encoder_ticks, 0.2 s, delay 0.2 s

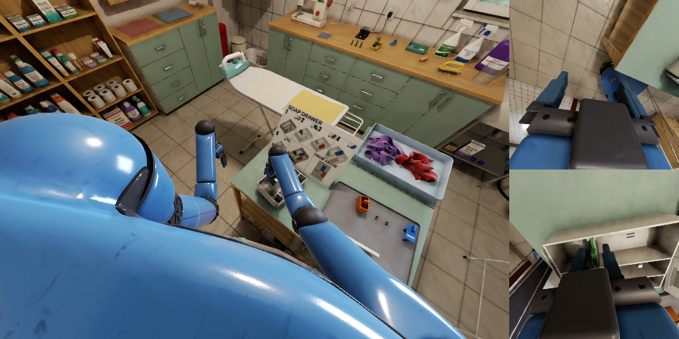R joints -39 38 47 0 -84 -29, 517 138 58, 0 0 -100, 93 -37 0, 32. L joints 31 12 102 0 -114 -31, 439 429 138, 0 0 -100, 0 -100 0, 94. Torso joints 770. Base. Camera 90 30 861, 46 23 -86, 45 -89 0
1604,2475,2580,2048,1088,1716,32,2398,2185,3204,2048,755,1699,94,770,0,0,2048

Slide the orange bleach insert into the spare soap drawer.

1605,2462,2656,2048,1026,1716,32,2398,2185,3204,2048,755,1699,94,770,0,0,2048
